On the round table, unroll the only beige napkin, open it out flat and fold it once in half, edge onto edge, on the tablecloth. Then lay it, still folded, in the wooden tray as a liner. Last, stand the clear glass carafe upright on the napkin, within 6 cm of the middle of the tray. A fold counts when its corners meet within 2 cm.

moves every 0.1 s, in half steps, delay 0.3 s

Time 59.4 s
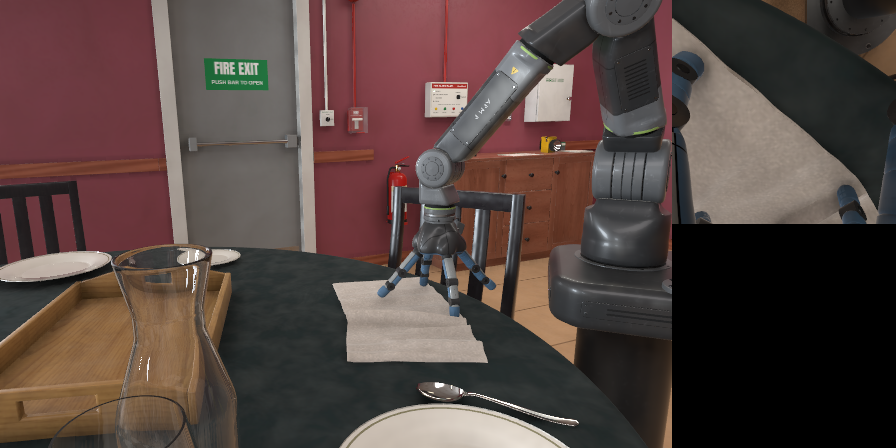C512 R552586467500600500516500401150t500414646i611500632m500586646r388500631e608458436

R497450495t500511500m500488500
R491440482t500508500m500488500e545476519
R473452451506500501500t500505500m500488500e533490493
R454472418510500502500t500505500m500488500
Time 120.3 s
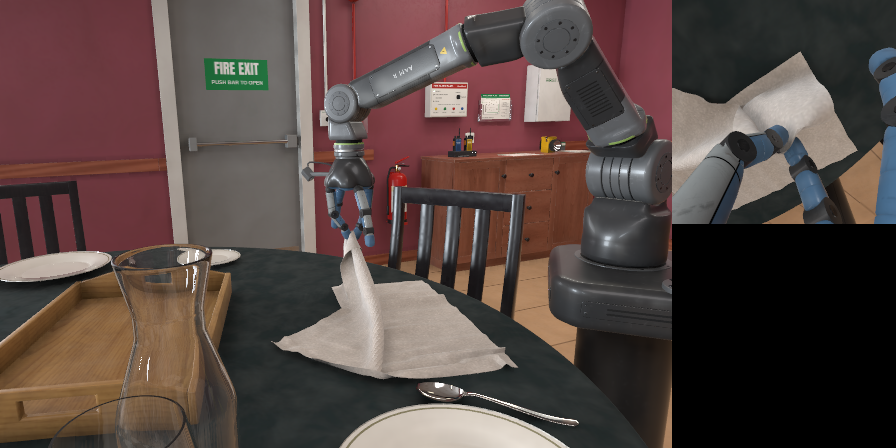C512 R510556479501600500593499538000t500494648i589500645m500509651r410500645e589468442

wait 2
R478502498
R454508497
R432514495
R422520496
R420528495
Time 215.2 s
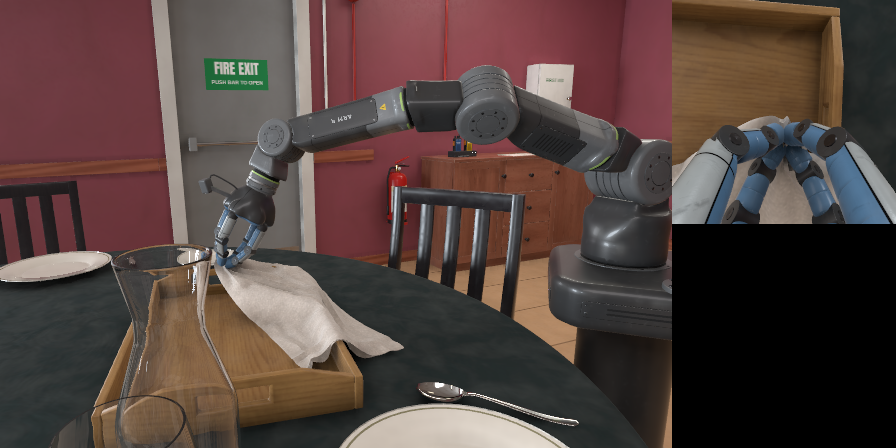C512 R448566465452587490536530588006t500491647i509500647m500513648r492500648e566497450

R444540485497500522500
R457542489497500516500
R469542493
R482540497
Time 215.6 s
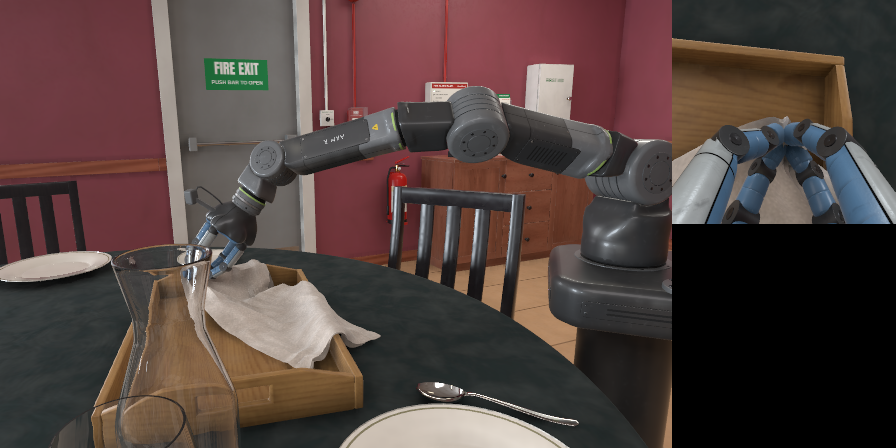C512 R436572461440579487530537588006t500491647i509500647m500513648r492500648e563504452

R488538500
R494526499
hold
hold
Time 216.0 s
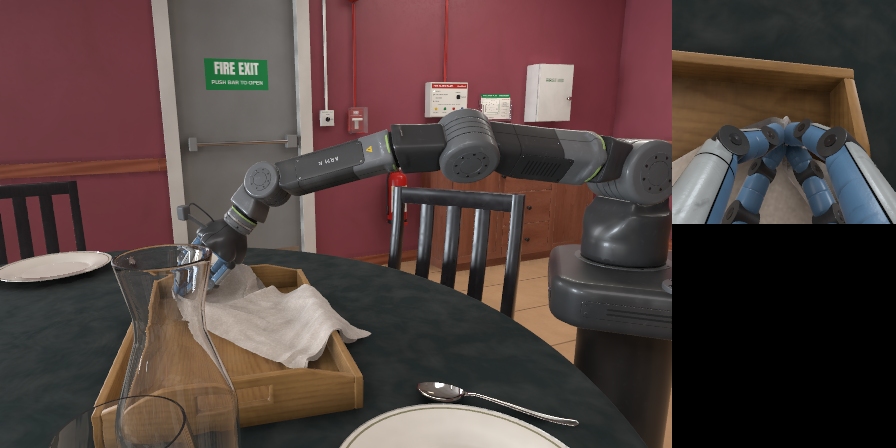C512 R431579460436576487528539588006t500491647i509500647m500513648r492500648e560514455

hold
hold
hold
hold
R490498496499500506500
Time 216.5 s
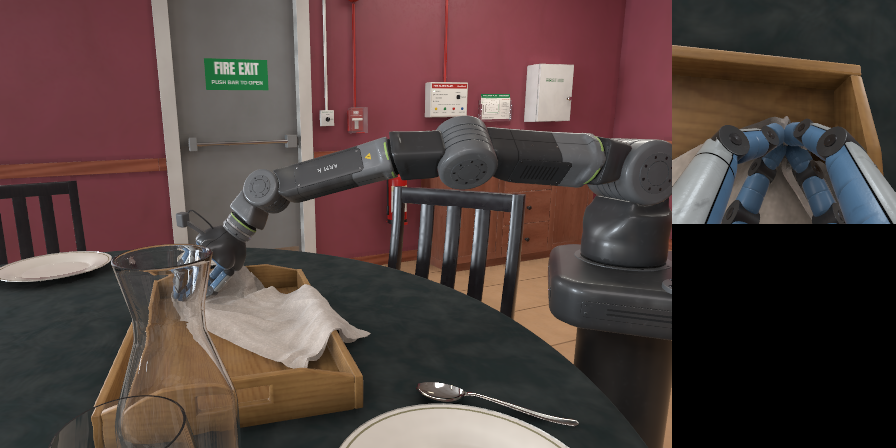C512 R430581460436575487528539588006t500491647i509500647m500513647r492500648e560516456

R481498493498500510500
R475498492498500514500
R477496492498500512500
R485496495498500510500
hold
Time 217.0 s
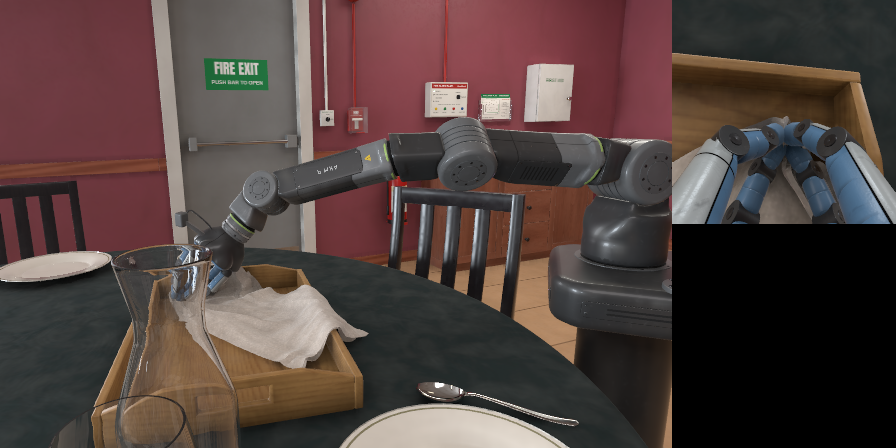C512 R428581459433573486526540588006t500491647i509500647m500513647r492500648e560517457

hold
R498500500
hold
hold
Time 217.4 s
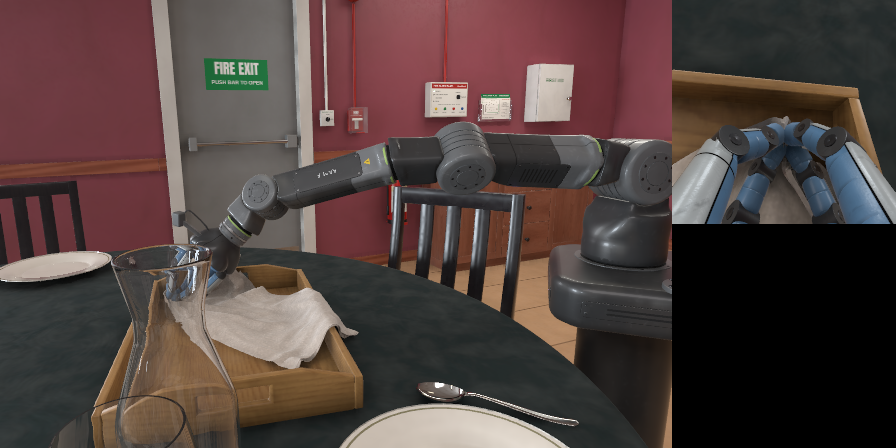C512 R426580459430570486524542587006t500491647i509500647m500513647r492500648e559519458

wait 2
Rt500522485i470500478m500468478r532500477
Rt500510492i484500487m500482487r517500487
Rt500491498i507500497m500504497r493500497
Rt500482499i520500499m500516499r479500499
Rt500479501i522500501m500519501r477500500
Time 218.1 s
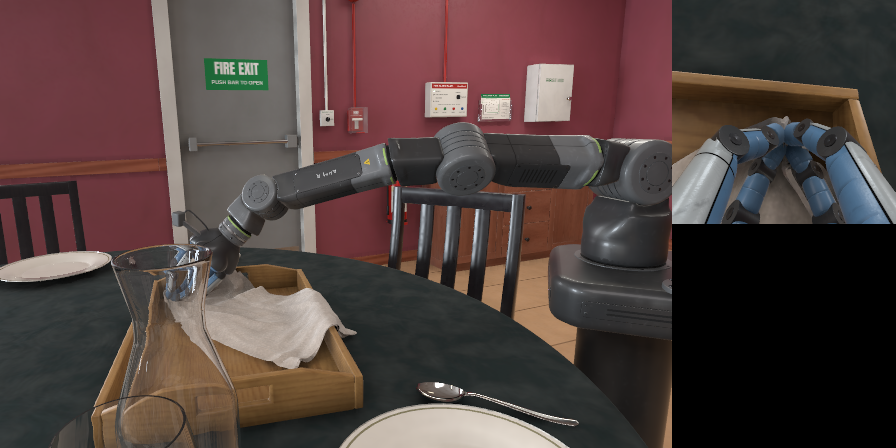C512 R426580459429569486524543587006t500491647i509500647m500513647r492500648e559519458

Rr482500501
Rt500495501i507500501m500507501r493500501
Ri501500500m500501500
Rt500501500
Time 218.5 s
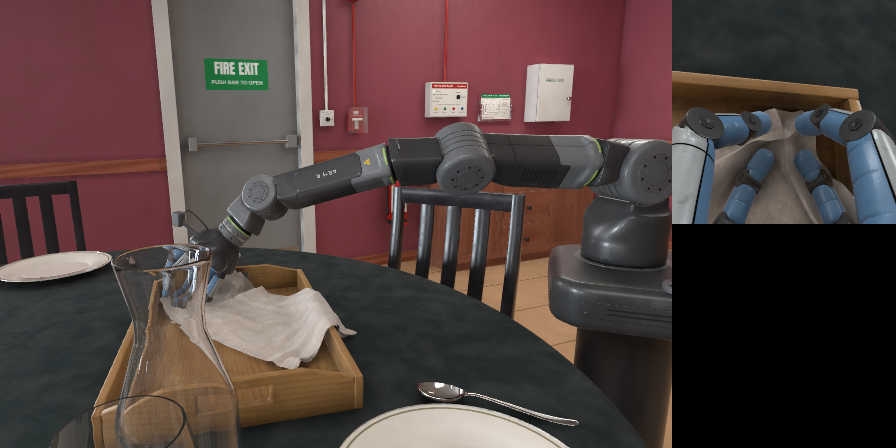C512 R426580459429569486524542587039t500472646i527500646m500527646r474500646e559519458

hold
R502494498
R511474498
R522450491500500498500
R535430483501500496500
R551428470502500488500
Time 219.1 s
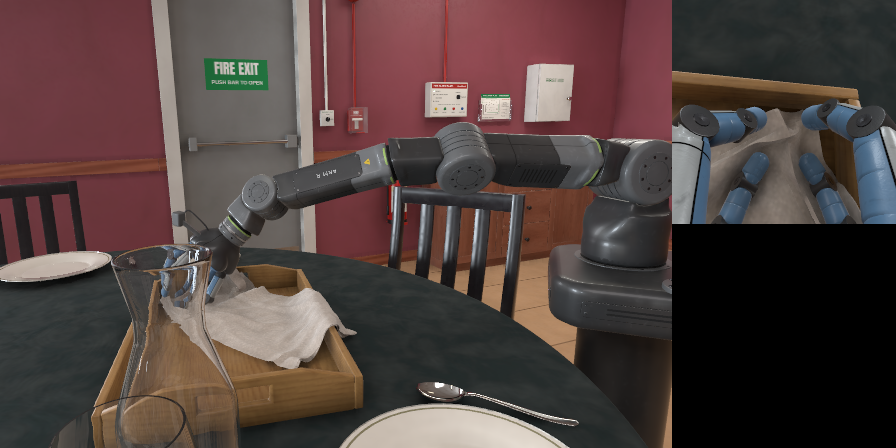C512 R426580459429569486524542587044t500470647i531500647m500530647r470500647e559519458

R571440449504498474500
R586456431508498463500
R596468420511498457500
R598474417511500455500
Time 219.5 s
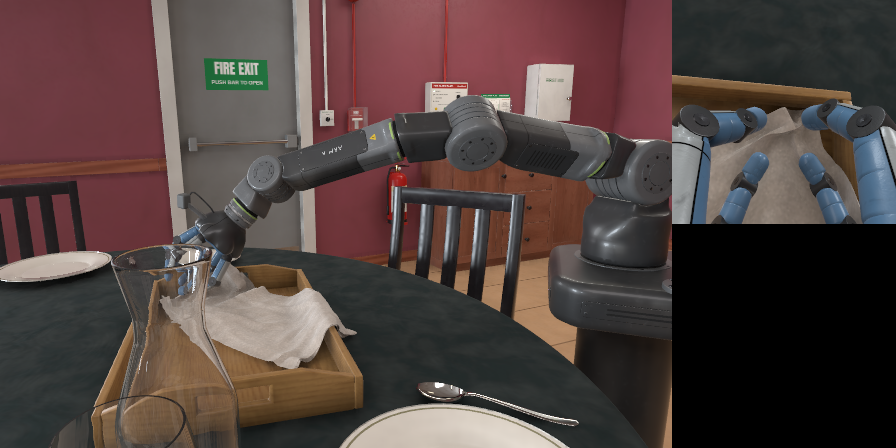C512 R431570456431571486525542587044t500470647i531500646m500530647r470500647e563506451

R597482414511500455500
R595492414509500455500
R591504413509498457500
R589514415508498461500
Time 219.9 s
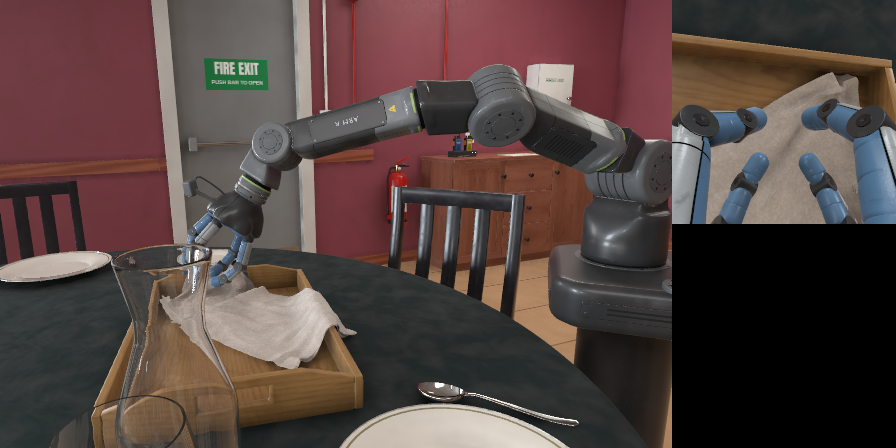C512 R447564443448585489532531590044t500470647i530500646m500530647r470500647e569497440

R587524415508498463500
R584528416508498465500
R582530418508498465500
R577528423507498467500
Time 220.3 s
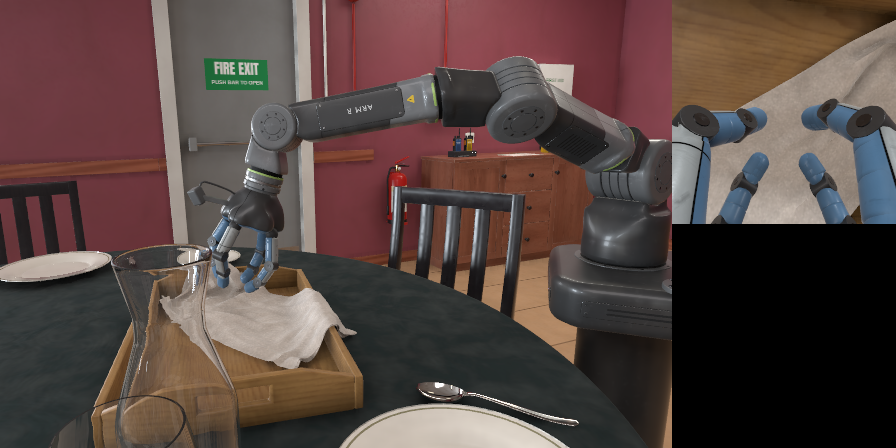C512 R464564429471595493537518591044t500470647i530500646m500530647r470500647e573496432

R563524435506500473500
R548518453505500479500
R527510472
hold
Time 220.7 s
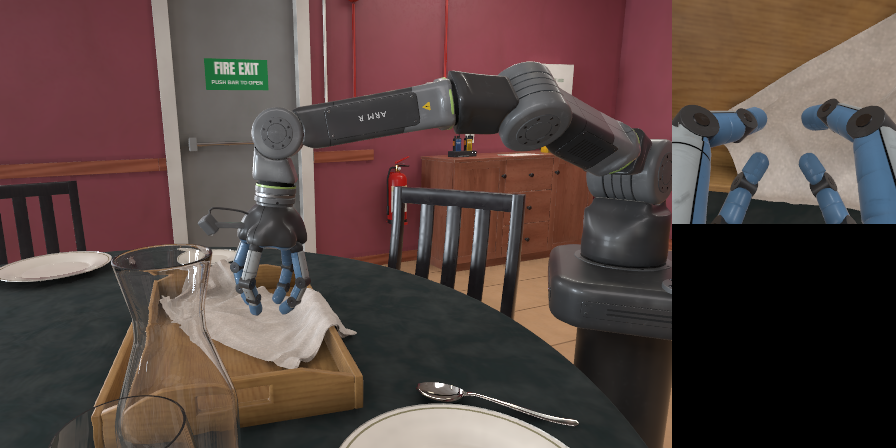C512 R479569415491600498539506592044t500470647i530500646m500530647r470500647e575499426

R503502496
hold
hold
R498520500498494500500t500497500i502500500m500503500r497500500
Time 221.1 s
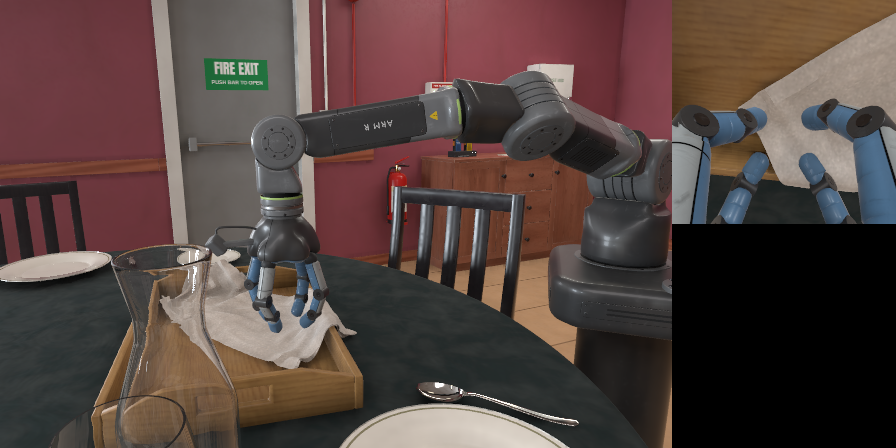C512 R485571409500600500539500592044t500470647i530500646m500530647r470500647e575502424

R494540497498488500500
R494554497500486500500
R494554497500488500500
R496546499500492500500
R496536499
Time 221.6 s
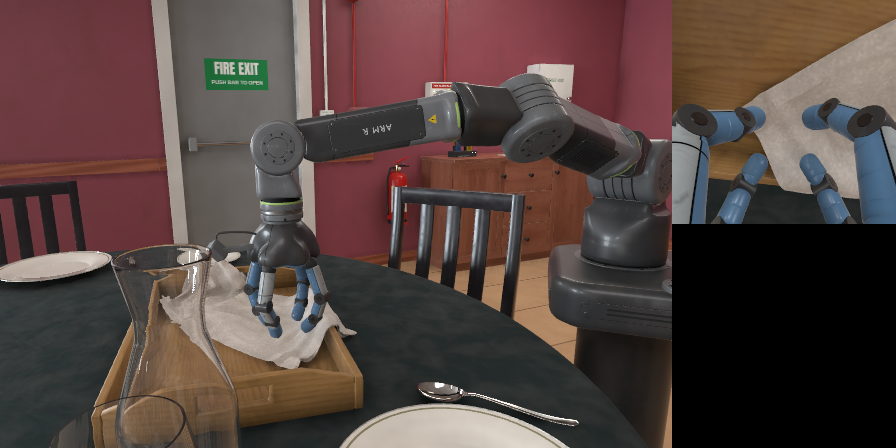C512 R485574409500600499536500593048t500468647i532500646m500532647r468500647e574503425

R498522500
R500510500
hold
hold
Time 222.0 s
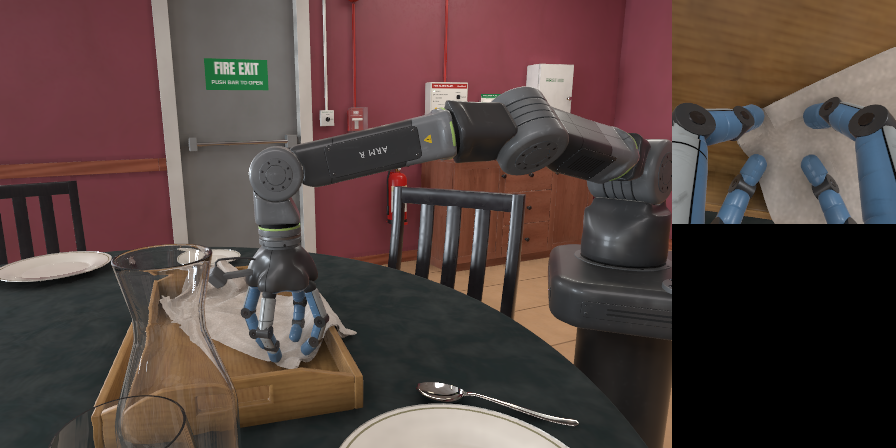C512 R484582408500600500531500595050t500467647i532500647m500533647r467500647e573507425

hold
Rt500503500i497500500m500497500r503500500
Rt500505500i495500500m500495500r505500500
Rt500505500m500495500r505500500
Rt500505500i495500500m500495500r505500500
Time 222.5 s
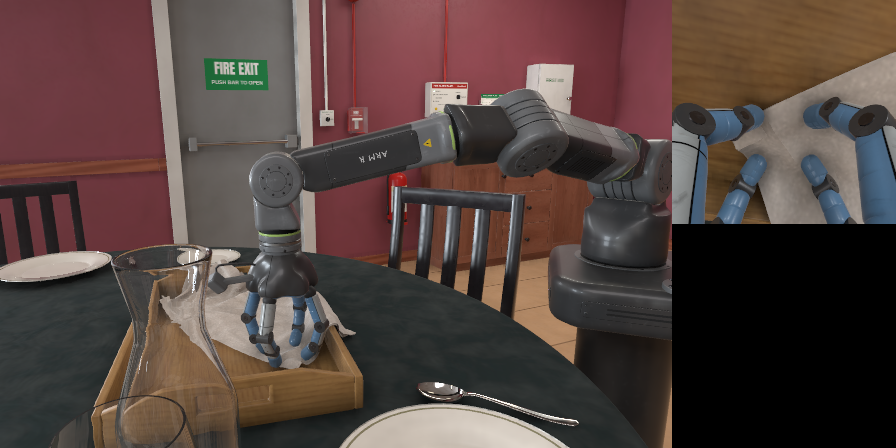C512 R484584408500600499531500595050t500467647i532500647m500533647r467500647e573508424

Rt500505500i495500500m500495500r505500500
Rt500505500i495500500m500495500r505500500
Rt500505500i495500500m500495500r506500500
Rt500505500i495500500m500495500r506500500
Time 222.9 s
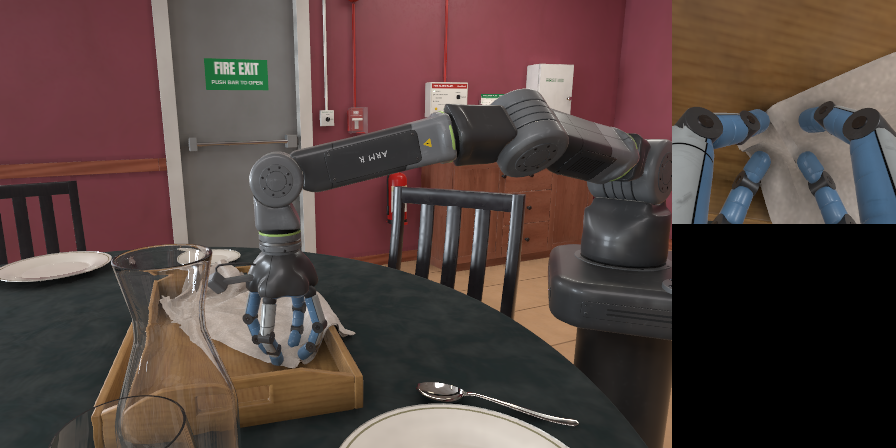C512 R484584408500600499531500595038t500474647i527500647m500527647r473500647e573508424

Rt500505500i495500500m500494500r506500500
Rt500505500i495500500m500494500r506500500
Rt500505500i495500500m500494500r506500500
Rt500505500i495500500m500494500r506500500
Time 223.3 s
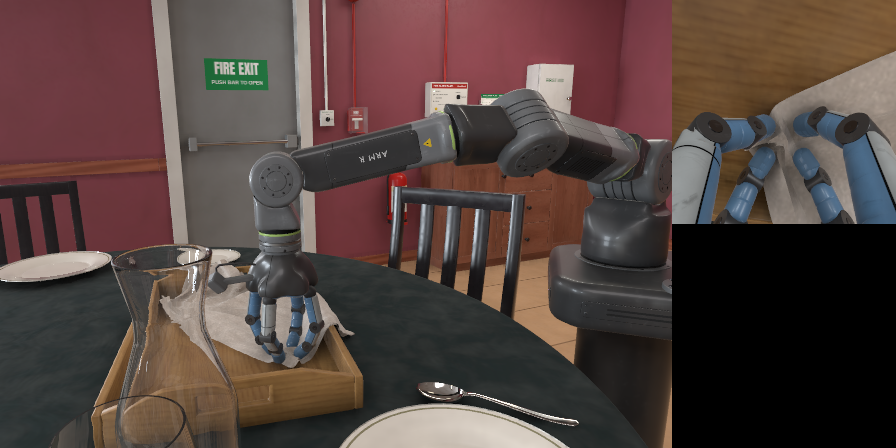C512 R484584408500600499531500595026t500480647i521500647m500522647r479500647e573508424

Rt500506500i494500500m500494500r506500500
R500502500t500506499i494500499m500493499r507500499
Rt500506499i494500499m500493499r507500499
Rt500506499i493500499m500493499r507500499
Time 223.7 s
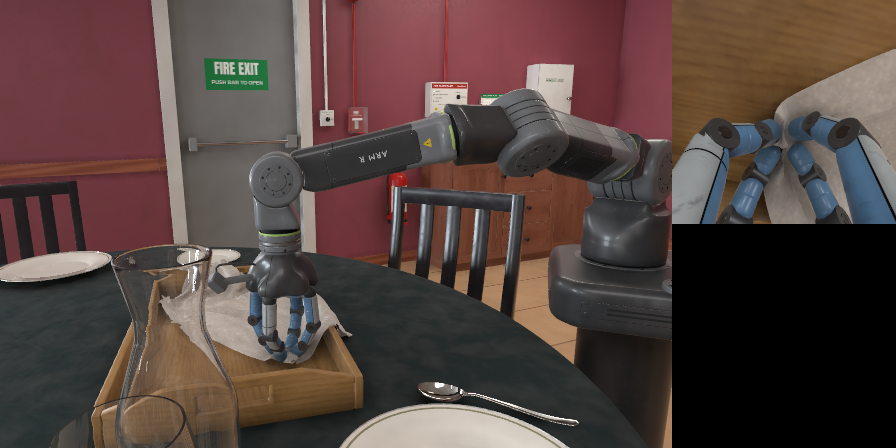C512 R484584408500600499531500595014t500486647i516500647m500516647r486500647e573508424

Rt500501499m501494499r503500499
Ri492500498m501498498
Rt500508496i489500494m500489494r512500494
Rt500517492i479500487m500478487r523500487
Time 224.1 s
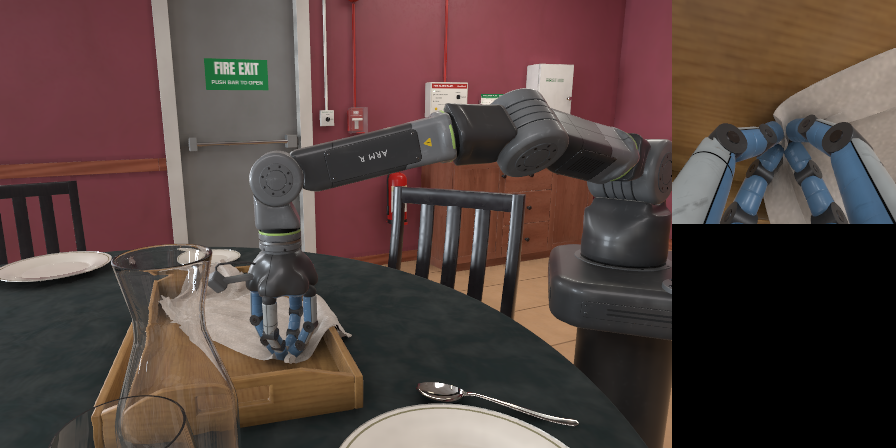C512 R484583408500600499531501595007t500489648i513500648m500512648r488500649e573508424

Rt500523486i469500478m500469479r533500477
Rt500524485i467500476m500468477r535500475
Ri468499477
Rr534499476
R500498500
R497484495500502502500
R492470489497504508500
R484462475494508515500
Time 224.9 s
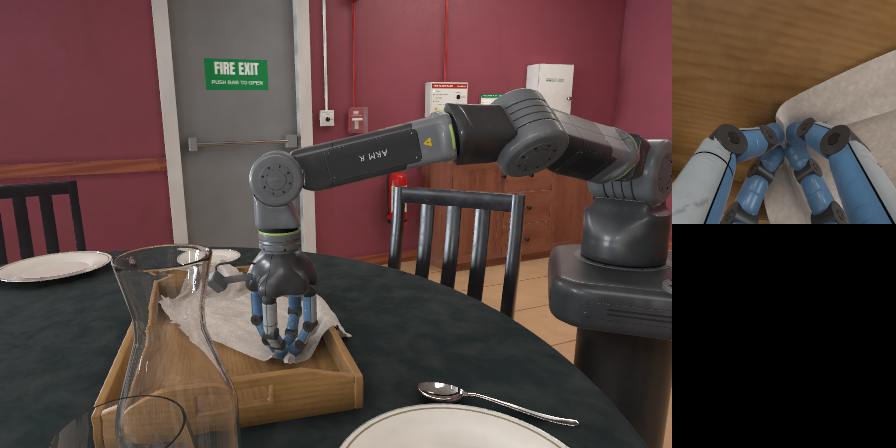C512 R484583408500600499531501595003t500490647i511501647m501509647r489501648e573508424

R475466466491514521500
R467474454490518527500
R460480449487520530500
R456486444485520532500
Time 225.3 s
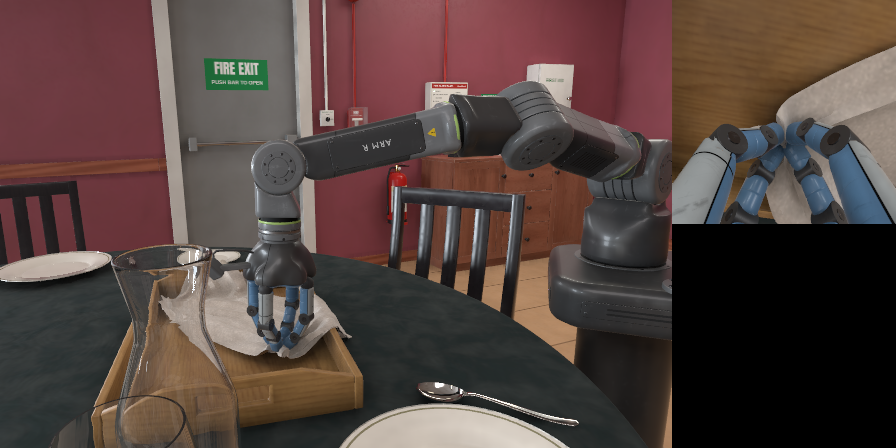C512 R482579405495600497533505594003t500490647i511501647m501509647r490501648e574505424

R452490446485520532500
R448494447483520532500
R447496453483520530500
R450498458484518526500
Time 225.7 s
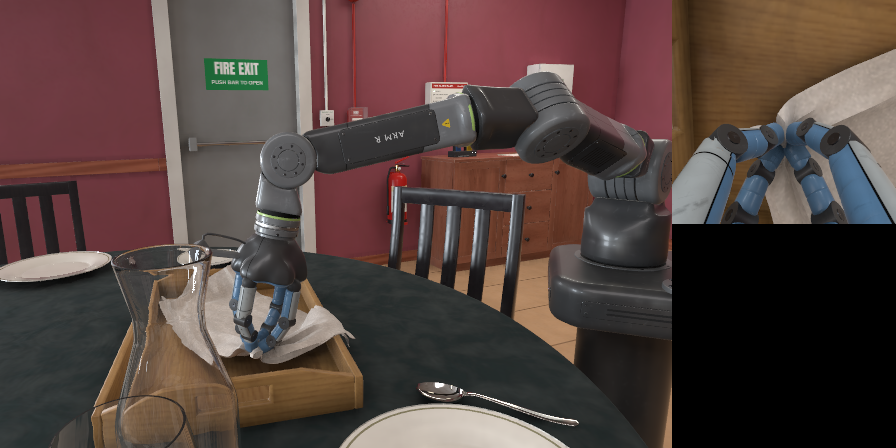C512 R475575397477597491542518589003t500490647i511501647m501509647r490501648e578502420

R459500465487514520500
R473500479492508513500
R487500492
hold
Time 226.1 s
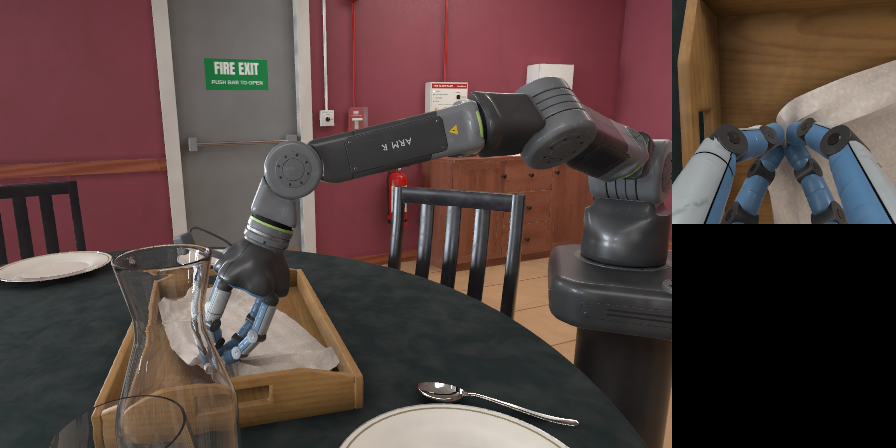C512 R465574388460591486548534581003t500490647i511501647m501509647r490501648e579504418

hold
hold
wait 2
R485504492496502510500
R472508485491504517500
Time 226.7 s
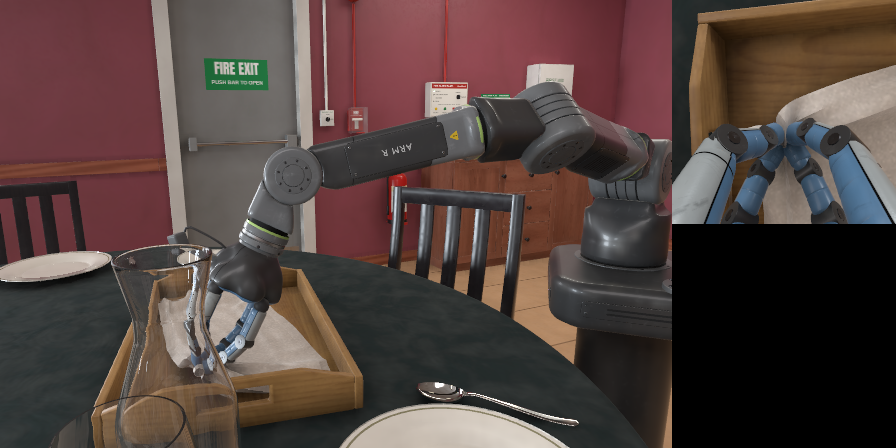C512 R463574386456588484548538579003t500490647i511501647m501509647r490501648e578506417

R459514477488504524500
R455514477488504526500
R455516477490504525500
R461518480493502519500
R468520483494502513500
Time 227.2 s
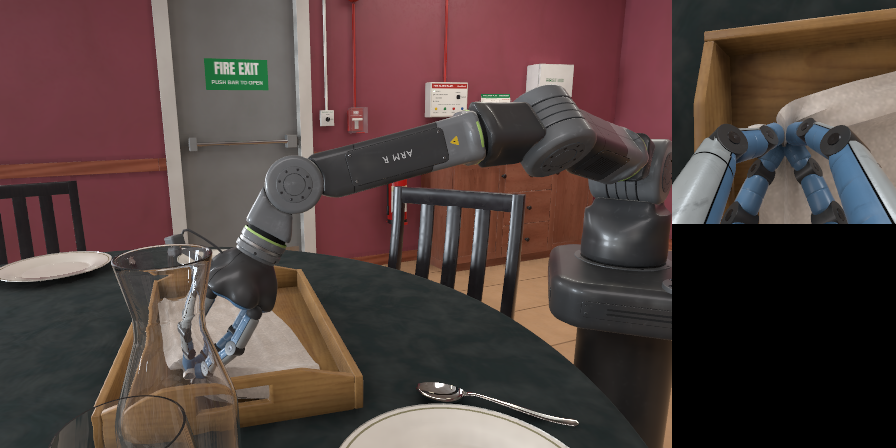C512 R459575384449584482546545577003t500490647i511501647m501509647r490501648e578508417

R476522488
hold
R494510497500500500500
hold
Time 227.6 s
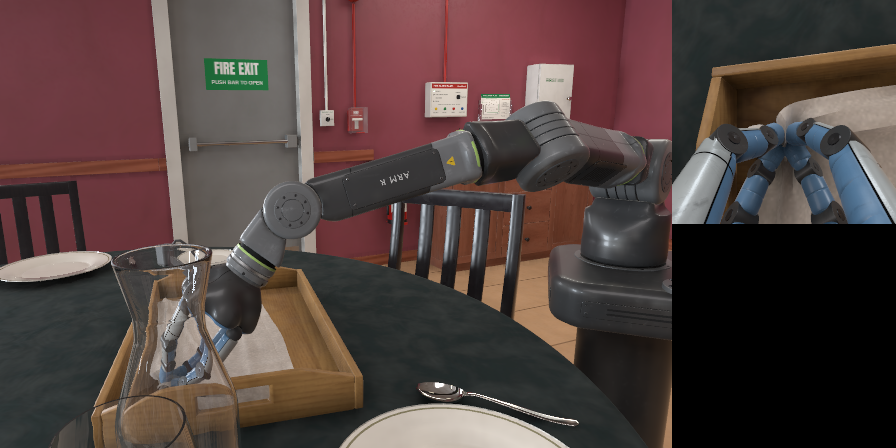C512 R452578380439576479541554574003t500490647i511501647m502509647r490501648e576513417

hold
hold
hold
hold
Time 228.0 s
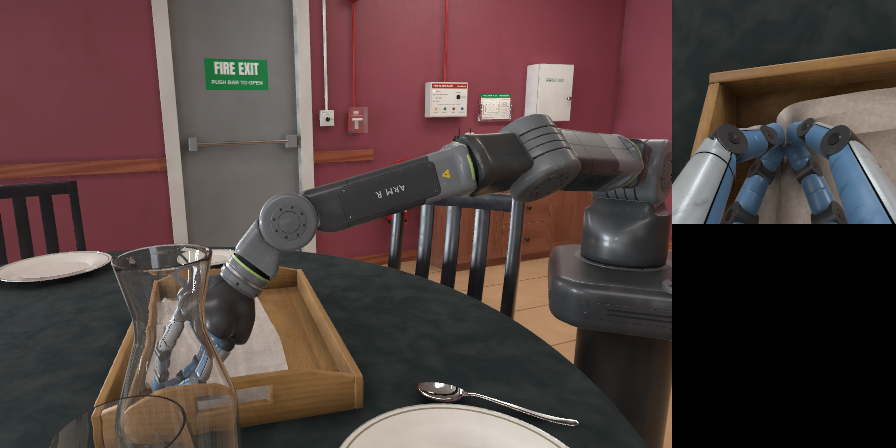C512 R450580379438576478541555573003t500490647i511501647m502509647r490501648e575517419

Rt500520486i471499479m498472480r531499478
Rt500507493i486499489m498487490r515499489
Rt500490498i507499497m499508498r493499497
Rt500484500i516499499m499518500r484499499
Rt500483501i517500501m499520502r482500500
Rt500490501i512500502m499514502r487500501
Rt500497501i505500501m499505501r495500501
Ri501500501
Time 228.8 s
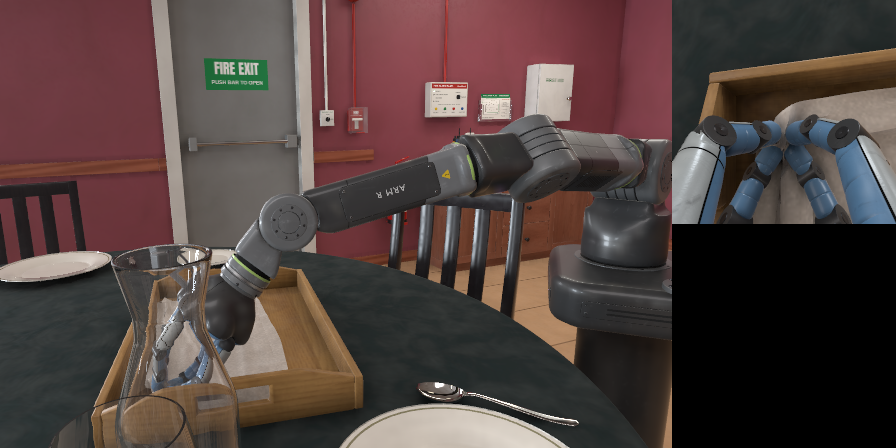C512 R450580379438576478541555573017t500482645i516500644m501514644r485500645e575517419

Rt500501500
Rm500499500r501500500
R502490502i499500500
R509470508
R516448515
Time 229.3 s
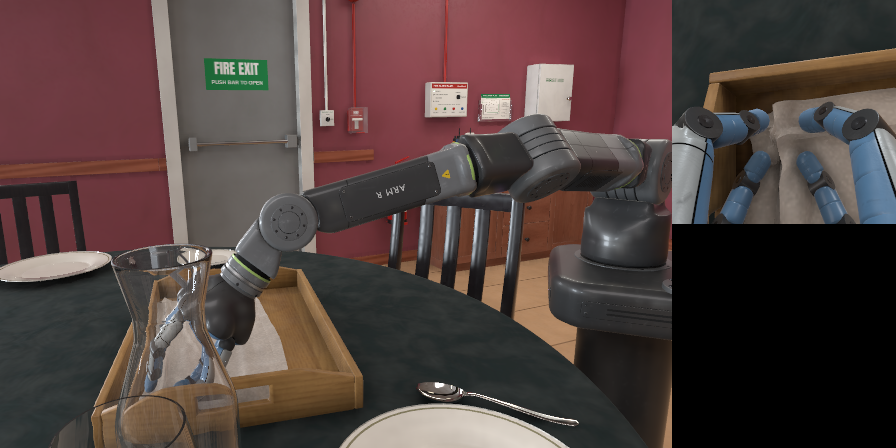C512 R450580379438576478541555573039t500473647i527500647m500527647r473500647e575517419

R527432523
R535428536503498492500
R546436552512496478500
R552446569520494465500
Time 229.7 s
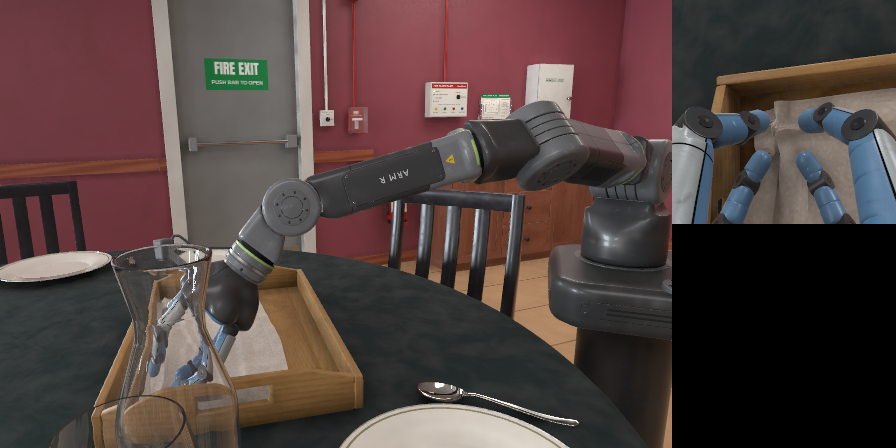C512 R451575381438575478541555573037t500473646i527500647m500527646r473500647e577512417

R557454576523494459500
R555460576522494461500
R546466564518496466500
R533478548514496474500
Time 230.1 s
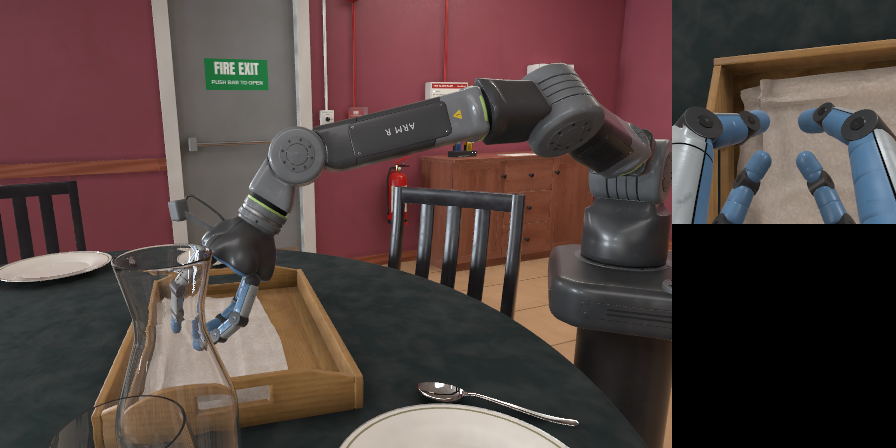C512 R460564390449584482545544578037t500473646i527500647m500526646r473500647e581500417

R518488527
R508496511
hold
hold
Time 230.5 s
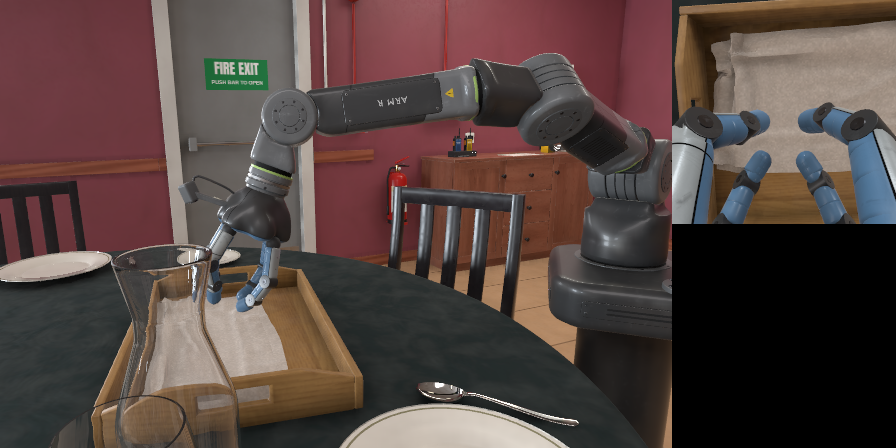C512 R467559400465593490549527583037t500473646i527500647m500526646r473500647e579496421

R500500500
R502500502t500498500i502500500m500503500r498500500
R510502512500500502500t500492500i508500500m500508500r492500500
R524502526499500506500t500489500i511500500m500511500r489500500
R543502545498498510500t500492500
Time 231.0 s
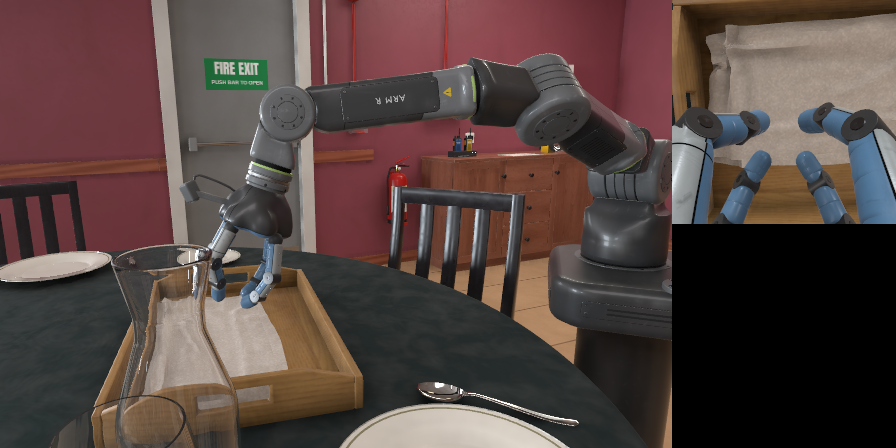C512 R468559401467594491550526583037t500473646i527500647m500527646r473500647e579496422

R559502562498498512500
R569504572498498514500
R576504579497498516500
R582506584497498516500
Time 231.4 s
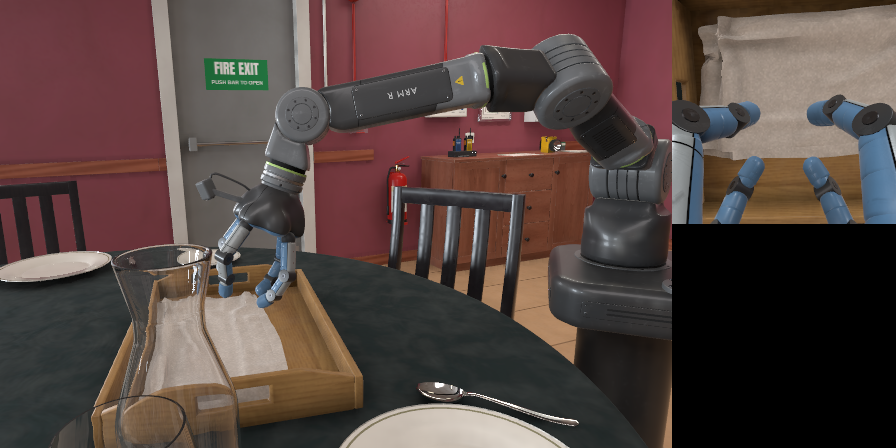C512 R472559406463593490548528583058t500463646i537500647m500537647r463500647e584490420

R583508586499496516500
R575508577500496514500
R561506560500498512500e544444541
R540504541
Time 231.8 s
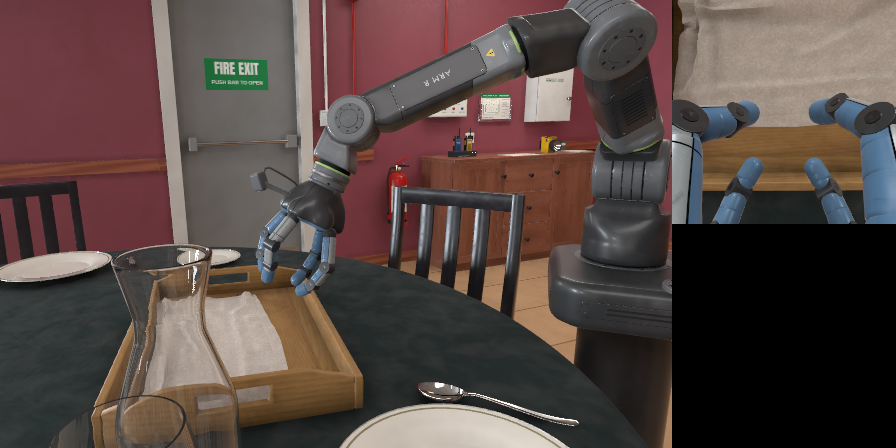C512 R485559420455588487544535583059t500463646i538500647m500538647r462500647e597474421

R523502522
R509502509500500500500
R502500502
hold
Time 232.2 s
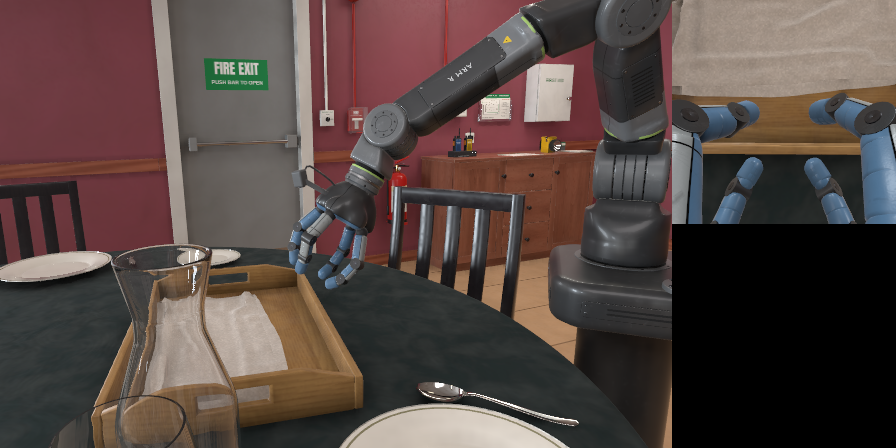C512 R495560430449585486540538584059t500463646i538500647m500538647r462500647e606463429

hold
R481502515502500498500t500503500i497500500m500497500r503500500
R460504534507502495500t500505499i491500498m500492498r508500498
R434506556509502493500t500501500i497500500m500498500r502500500
R418508572514504490500t500505499i492500498m500493498r507500498
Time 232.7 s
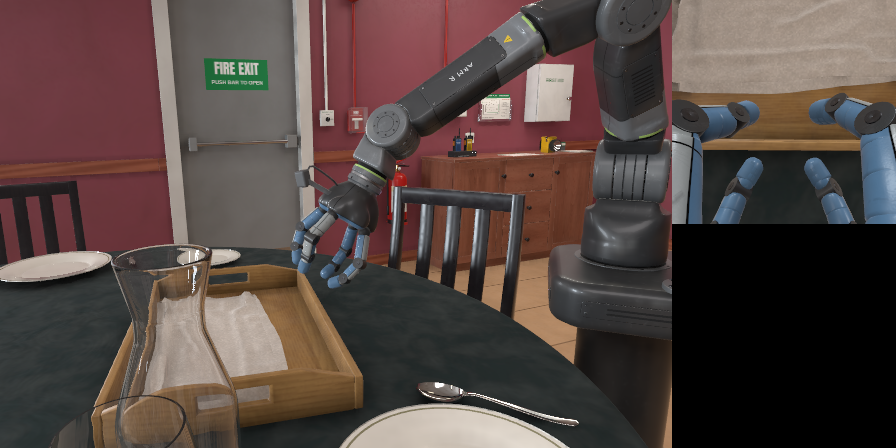C512 R495560431449585486540538584059t500463646i538500647m500538647r462500647e606462430

R406510582514504490500t500499501i502500501m500501501r499500501
R406514582516504488500
R408518580514502490500i504500501m500503501r497500501
R413524577512502490500
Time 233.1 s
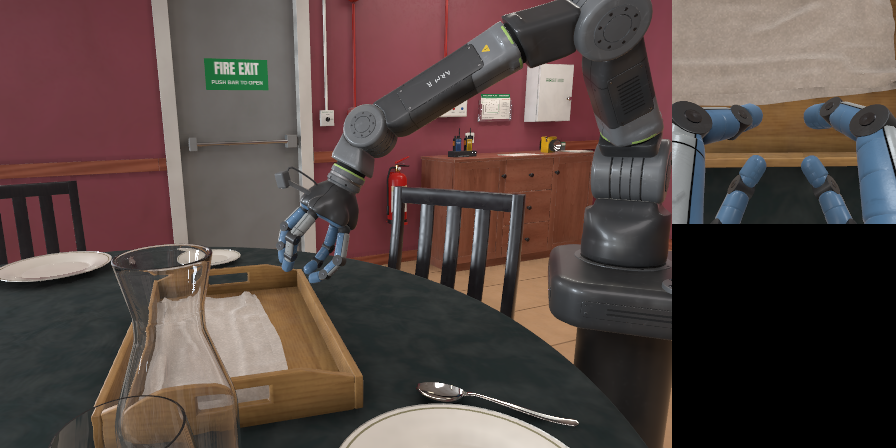C512 R486561439452587491542532585051t500466646i532500646m500533646r467500646e598468428

R417528574511502492500
R420530570511502492500
R432528560509502493500
R445526550507502493500
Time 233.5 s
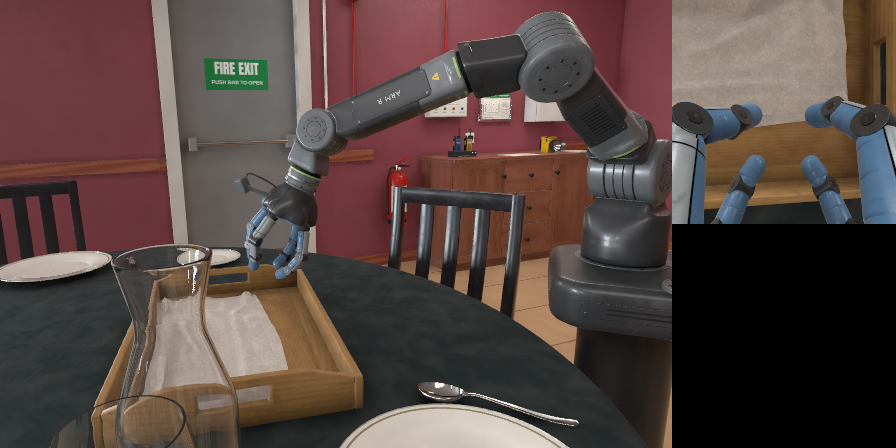C512 R470564453458591500546521586053t500465647i534500647m500534646r466500646e581482431

R467516529
R483508516
hold
hold
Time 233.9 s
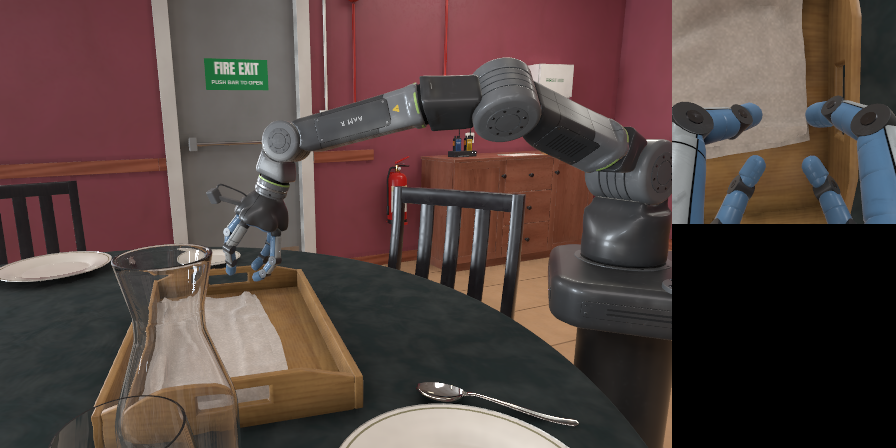C512 R458569464463593506548514587053t500465647i534500647m500534646r466500647e569497440

hold
hold
R497508495510502500500t500506500i494500500m500495500r505500500
R495516493520504501500t500512500i488500500m500489500r511500500
R493526491530506501500t500513500i487500500m500488500r512500500
